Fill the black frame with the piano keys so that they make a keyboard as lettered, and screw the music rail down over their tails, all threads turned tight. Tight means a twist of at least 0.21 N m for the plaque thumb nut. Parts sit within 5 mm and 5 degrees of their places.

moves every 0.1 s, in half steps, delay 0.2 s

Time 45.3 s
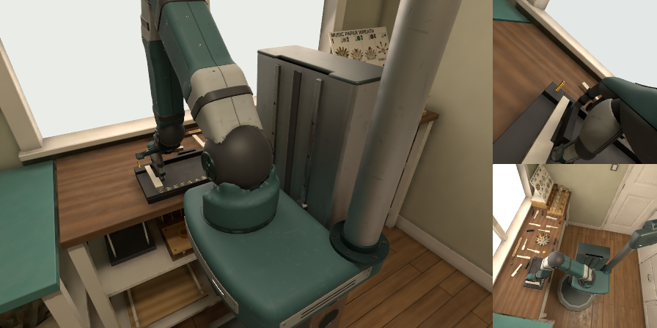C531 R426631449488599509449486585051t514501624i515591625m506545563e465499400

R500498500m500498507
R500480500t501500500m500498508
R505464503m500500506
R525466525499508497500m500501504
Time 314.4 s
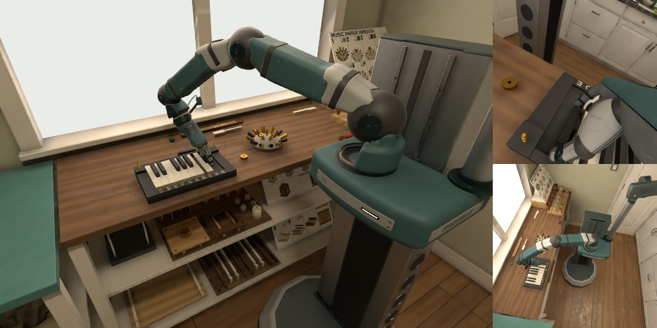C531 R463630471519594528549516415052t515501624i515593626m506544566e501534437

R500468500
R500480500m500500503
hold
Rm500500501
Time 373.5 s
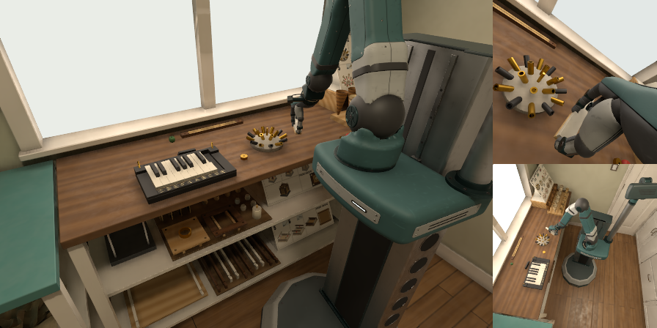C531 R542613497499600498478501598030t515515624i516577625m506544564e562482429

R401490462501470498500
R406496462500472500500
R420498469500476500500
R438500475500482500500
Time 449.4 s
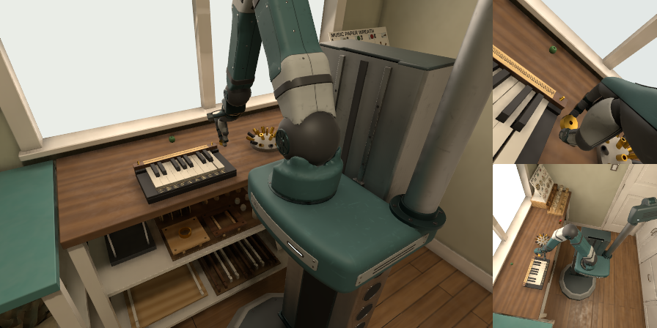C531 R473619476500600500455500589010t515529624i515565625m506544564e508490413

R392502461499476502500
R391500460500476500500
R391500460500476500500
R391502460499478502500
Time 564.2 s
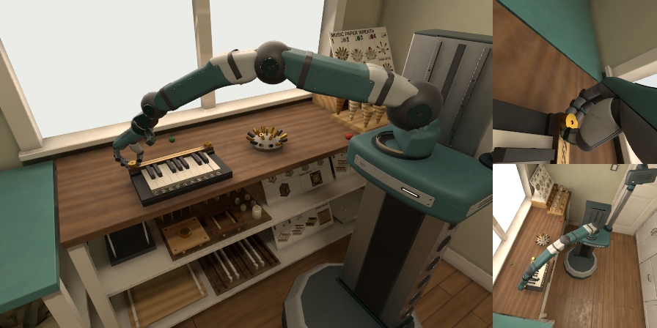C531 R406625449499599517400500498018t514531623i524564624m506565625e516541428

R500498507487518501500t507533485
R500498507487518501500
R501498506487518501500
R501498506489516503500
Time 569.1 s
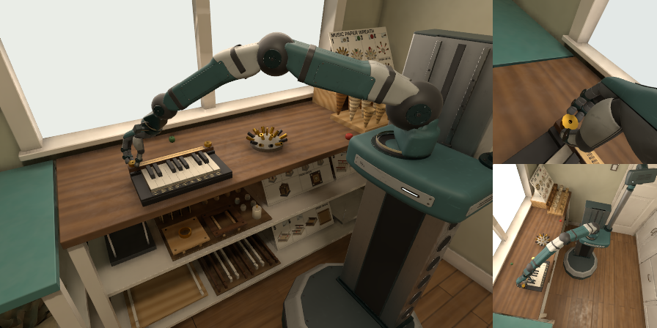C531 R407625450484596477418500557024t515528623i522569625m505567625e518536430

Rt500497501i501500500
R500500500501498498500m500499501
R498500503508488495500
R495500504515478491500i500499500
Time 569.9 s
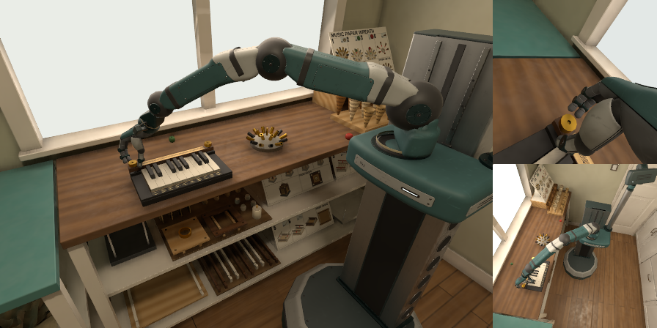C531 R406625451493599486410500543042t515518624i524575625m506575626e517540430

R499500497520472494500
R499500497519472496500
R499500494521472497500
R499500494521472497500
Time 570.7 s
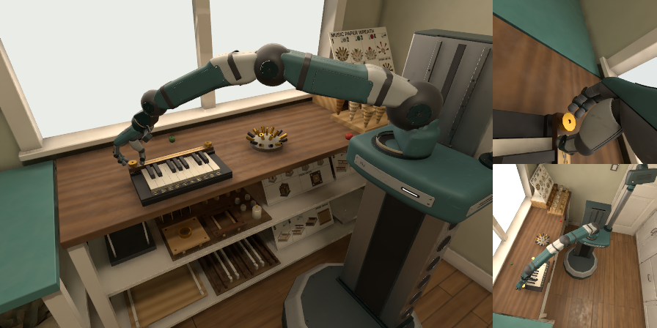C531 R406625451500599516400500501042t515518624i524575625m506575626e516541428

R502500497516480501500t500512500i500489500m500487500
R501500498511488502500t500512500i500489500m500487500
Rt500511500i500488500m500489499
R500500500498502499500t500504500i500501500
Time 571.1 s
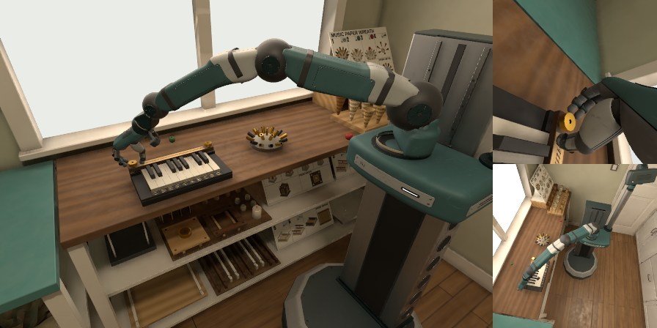C531 R406625451495596529401500483027t515525624i524568625m506567626e516539427

R502500501492508497500t500505498i499496499m500496498
R501500503488514497500t502520492i498489496m500490495
R501500503487516499500t504533485i497481493m499483491
R501500503487518499500t505536483i497480492m499481490
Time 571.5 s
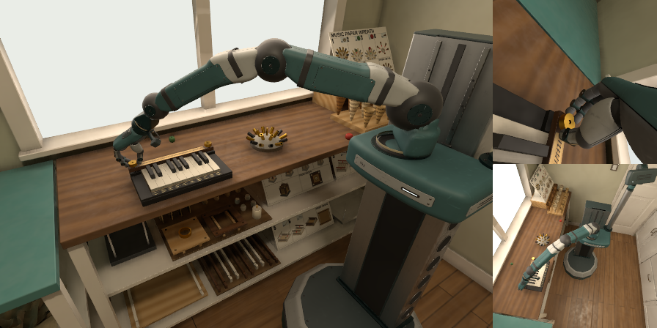C531 R406625450496596527401500486020t515530624i524566626m506563626e516540427

R501498503487518499500i497480492m499480490
R500498504488518500500t508535483m499481491
R501498503487518501500i497481493
R502498504487518501500m499481491
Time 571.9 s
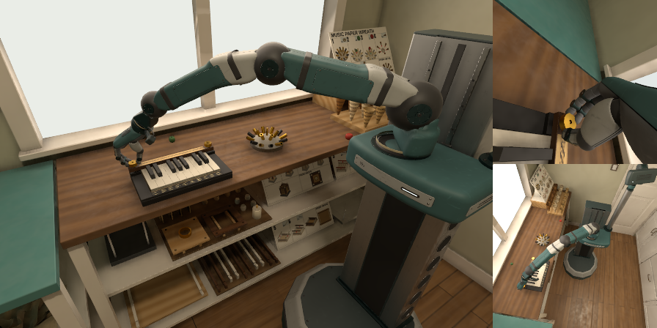C531 R406625451500599517400500499016t512531624i524564625m507562625e516542428

R500498504487516501500t510535483i497479492m502486493
R498498503487516501500
R499498502487516501500
R499498502489516503500
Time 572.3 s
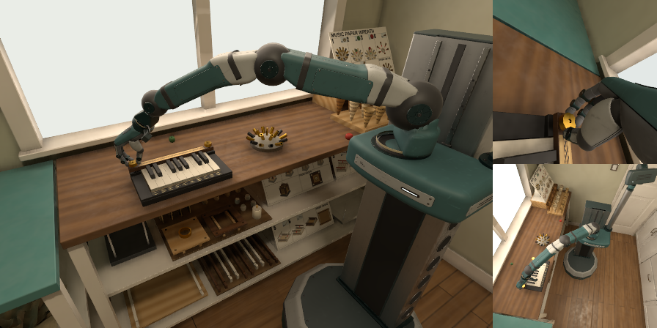C531 R406625451501600508401500512013t511533623i525564625m504557624e516542429

R500498500493510500500
R500498500497504501500
Rt513534483m501487494
hold
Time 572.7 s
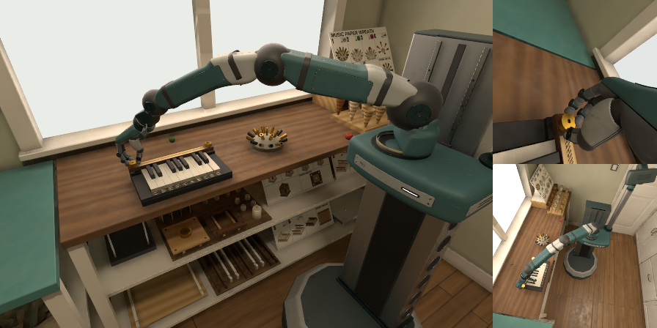C531 R406625451500600501402500521012t510533623i526564625m505558624e516542429

hold
R499498497496504500500
R499498497493510500500t513533484i494478491
R500498496492512502500
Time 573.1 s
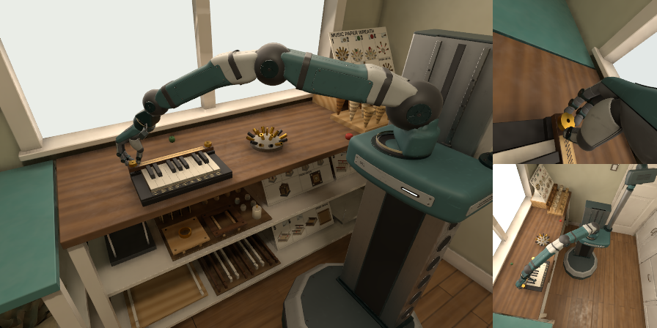C531 R406625452500600501402500521013t511533623i527564625m506558624e516542429

R500498496492510502500t514532485i493479491m499488494
R499498497492510502500
R498498499492512502500t515531486i494479492m499489495
Rt514531485m500496498
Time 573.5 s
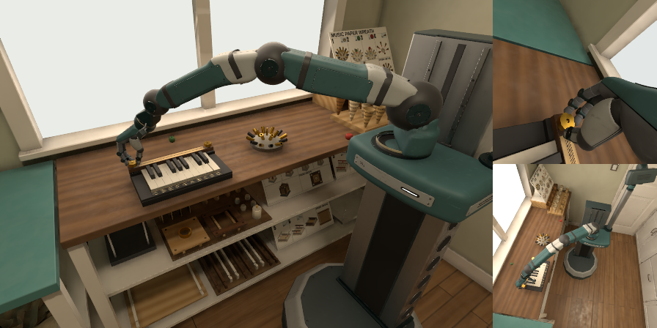C531 R406625451499600496404500529012t511533623i525564625m506557624e516542430

R497498498t513529486i498479492m500498499
Rt512527487
Rt512526488m500499499
Rt512524489i498480492m500501500
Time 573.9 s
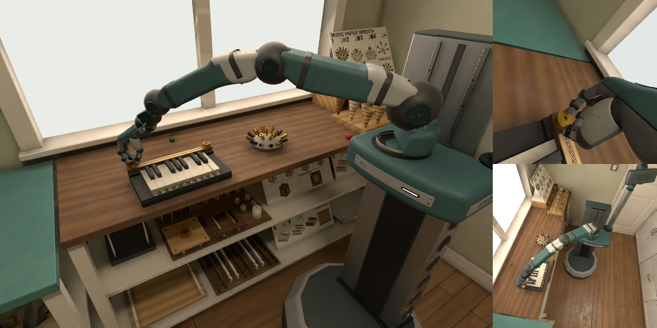C531 R407625451498600493405500533005t514536623i523565625m505546619e516541430

R497498498496504502500i498480493
R497498498493508503500
R497498498493510503500
R497498498492512505500
R498498499492512505500
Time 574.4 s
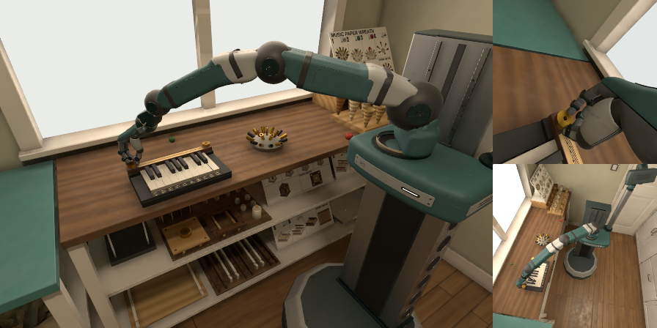C531 R407625451496599490407500536006t514535623i523565625m505548619e517541430

R497498501493510503500t512523490i498481493
R497498501496506502500
hold
hold
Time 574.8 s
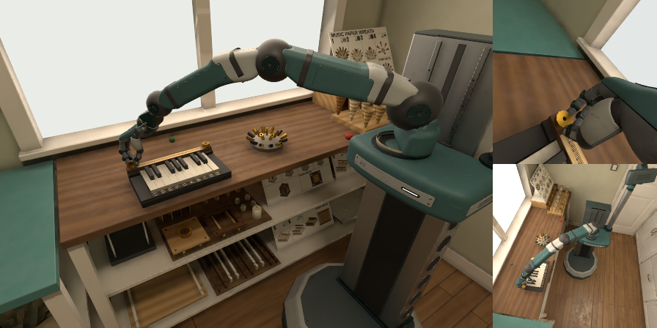C531 R406625451493599486410500543005t514536623i523565625m505548619e517540430

R497496498496506502500
R497496498492510505500
R496498500492512505500
R497498498492512505500t501520491i500489496m500497500
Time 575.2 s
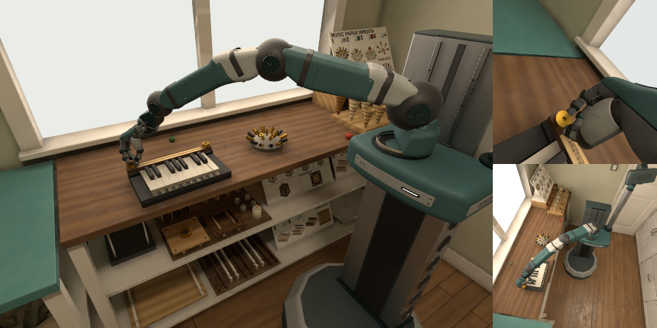C531 R407625451492598484411500546000t516539622i522560624m505548619e517539430

R499502497491512506500t499513494i500491497
R499500497491512506500t499512495i499491498
Rt498492504i500504501m501508505
Rt497484507i501503502m501512506
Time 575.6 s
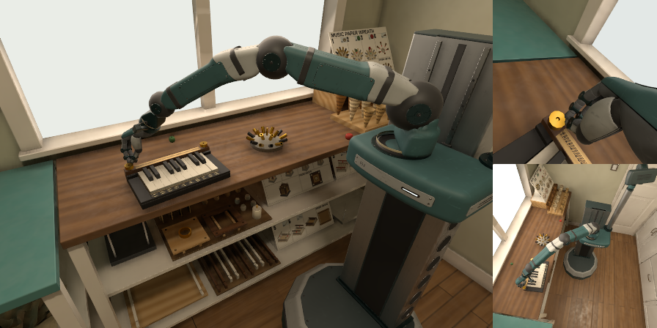C531 R406625451486597479416500554000t518550618i523555623m505546619e517538430

R501502498500500500500t498485506
R500500500t498486505
Rt499488504
Rt500491502
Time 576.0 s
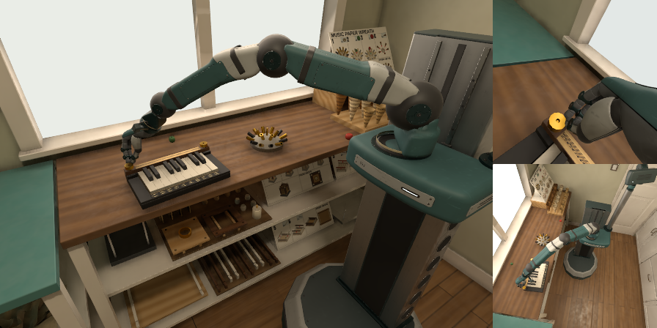C531 R406625451485596477417500556001t515541622i524558625m506557625e518538430

Rt501494501
R500500500t501501500
R500494500t501498499i500506500m500506500
R500476500500498500500i500507500
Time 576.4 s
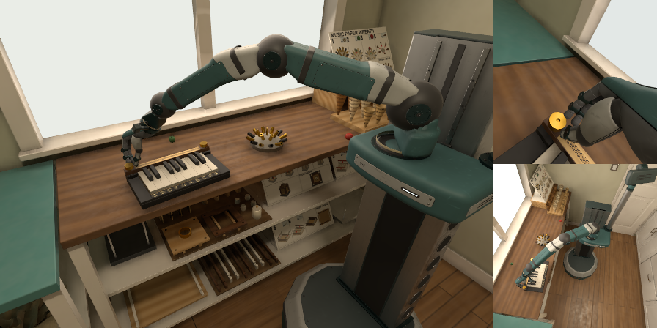C531 R406625451485596477417500556012t515531625i524558625m506558625e518538430

R499466497506494499500t500495499i499508500m500508500
R499476494511486497500t500487500i500514500m500514500
R498488492517478496500t500488500
R498496492519474496500
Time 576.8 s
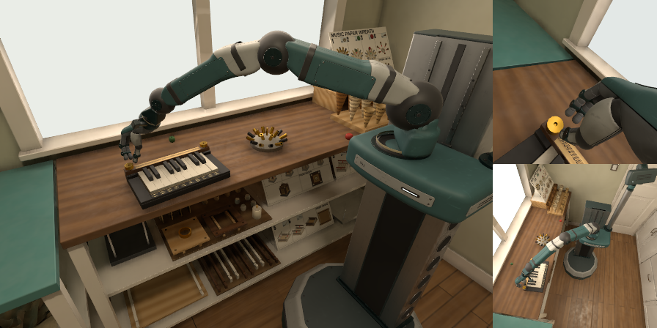C531 R406620451486597480415499553022t515528624i524566625m506565625e518535430

R498498492519474496500
R498500492519474496500
R498500492520472494500
R498500492520472494500
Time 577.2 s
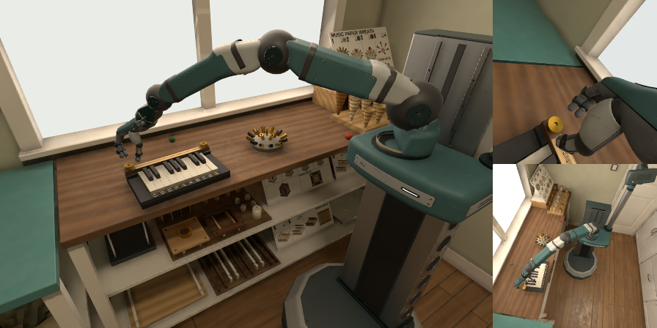C531 R406619449492599492407495535043t515518624i524576625m506576625e518535429

R497500489521474497500
R499500490520474498500
R499500490519474496500
R498500492519474496500
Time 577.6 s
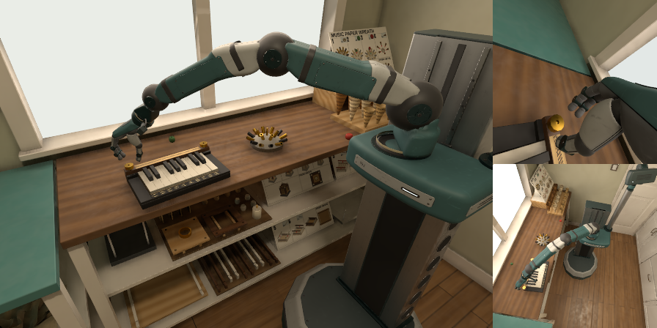C531 R405619448495600506401495514043t515518624i524576625m506576625e517536427

R498500492521474497500
R499500490519474496500
R501500491518476497500
R500502493515480498500
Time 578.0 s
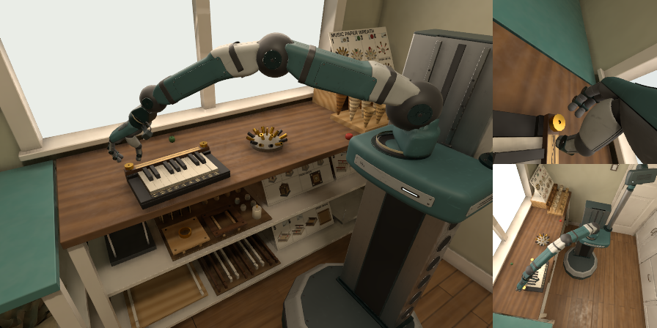C531 R405619447496598520400497493043t515518624i524576625m506576625e517536426

R499500494511486497500
R499500497
hold
R500500500500500500500
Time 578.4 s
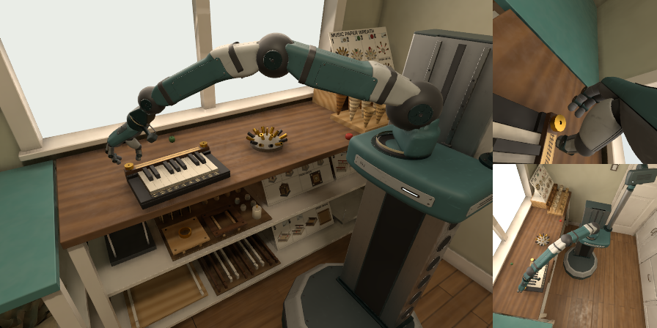C531 R405619446494595529402500480043t515518624i524576625m506576625e517536425

hold
R500504500
R500516500502498501500
R498526499503496502500
R499528497
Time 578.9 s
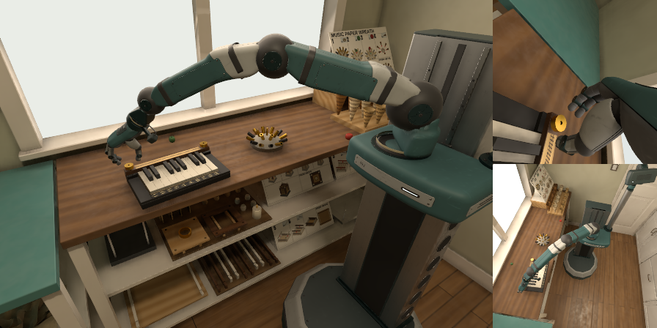C531 R405621446494595530402500479043t515518624i524576625m506576625e517537425

R500520500500500500500t500509500i500492500m500492500
R500510500t500513500i500488500m500488500
R500504500498502499500t500512500i500488500m500488500
R500500500t500511500i500488500m500489500
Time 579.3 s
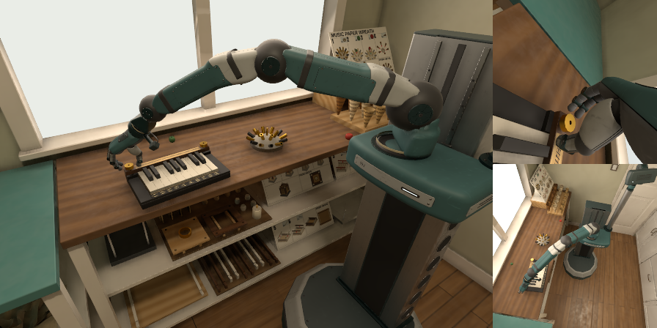C531 R405625446493595531402500479031t515524624i524570625m506570626e516540425

R500500500496504500500t500504499i499498499m500498499
R501500503491510499500t502518493i498492496m500492495
R501500503488514497500t504532485i497485493m499486491
R499498502487516499500t505535483i497482493m499483491
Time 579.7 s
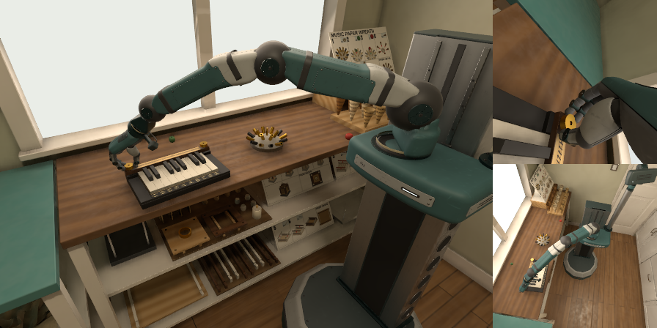C531 R405625446495596527401500483020t515530624i524565625m506564625e516541425

R499496502487518499500t506535484i497481494m499482492
R500496504487518499500
R500496504488516500500
R500496504487516501500t509535483
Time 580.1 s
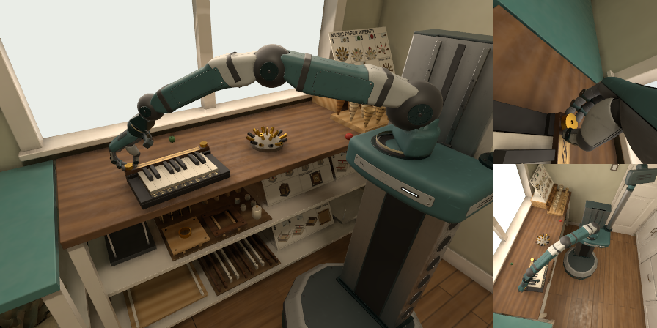C531 R405625446499598518400500495017t511531623i524563625m506564624e515543426

R501496506487518501500
R501496506487518501500
R501496506487518501500t512535483
R501496506487518501500
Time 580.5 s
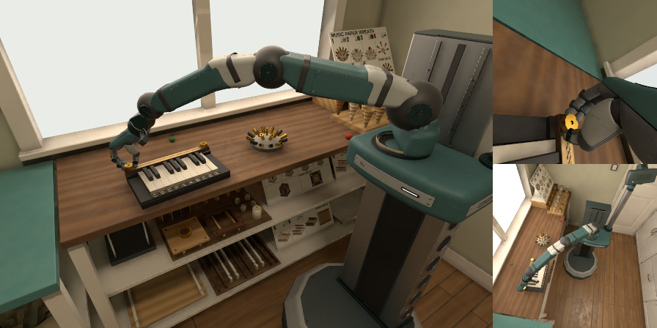C531 R405625446500600509400500508017t509531623i524563625m506564624e515543427

R501498506490516501500
Rt515535483
R502498504498504499500
hold
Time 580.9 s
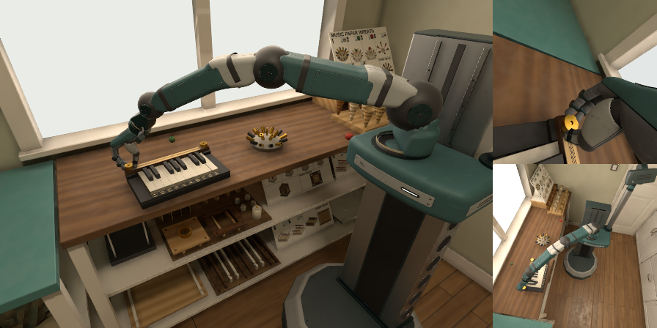C531 R405625446500600502401500517016t508532623i525562625m506564624e515543427

Rt517535483i496483493
R501498503497502501500
R501496506496506500500
R501496506493510500500
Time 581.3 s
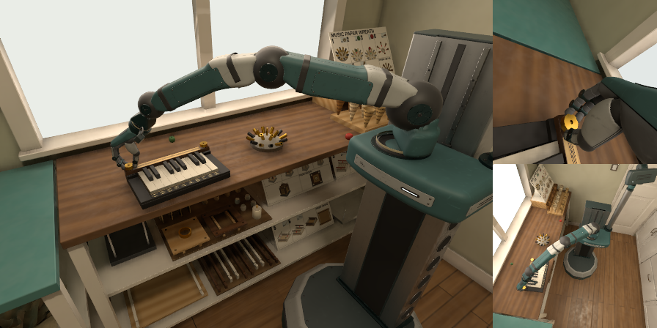C531 R405625446500600501402500518016t509532623i524563625m506564624e515543427

R501496506492512502500
R502496504493512503500t517535482i496481492m500484493
R501496503493512503500
R501496506492512502500
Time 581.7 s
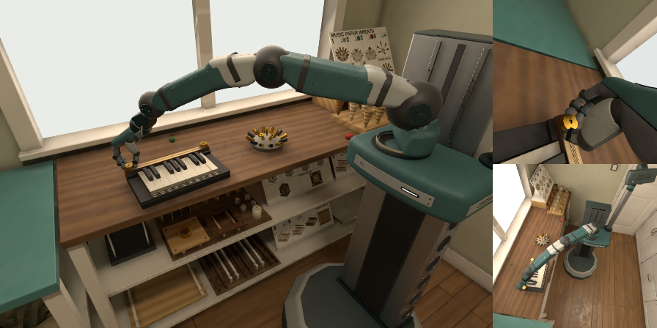C531 R405625446499600497403500525016t510532623i525564625m505563624e516543427

R501498506492512502500
R501498506493512503500t508534483
R501498506493512503500
R501498506492512502500
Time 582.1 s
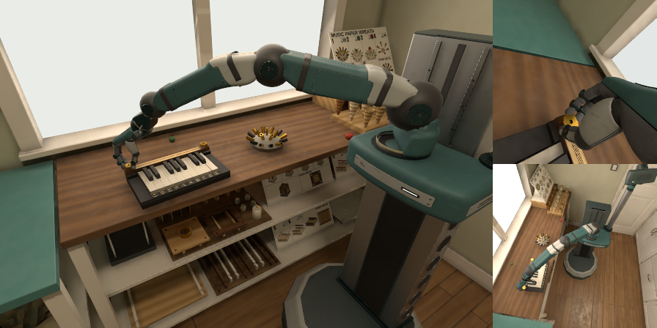C531 R405625446497600491405500532017t519532623i525564625m506563625e516542428

R501498506492512502500
R501498506493512503500
R501498506492512505500
R501498506492512505500t507535483
